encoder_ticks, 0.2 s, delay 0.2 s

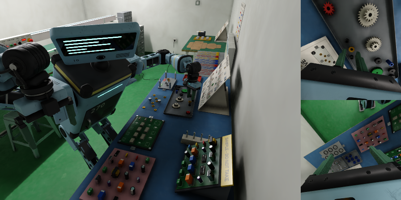R joints 29 123 32 104 130 -105 30, 379 -395 345, 0 0 -100, 0 100 0, 110. L joints 107 87 -74 112 -91 91 -85, 416 479 56, 0 0 -100, -94 34 0, 29. Torso joints 330. Base. Camera 843 -562 682, -51 69 -51, 81 58 -2
2377,3451,2413,3230,3530,859,2389,110,3266,3034,1207,3324,1016,3086,1084,29,330,0,0,2048

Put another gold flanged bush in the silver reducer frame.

2377,3451,2413,3230,3531,859,2389,110,3257,3038,1202,3328,1011,3072,1084,29,330,0,0,2048
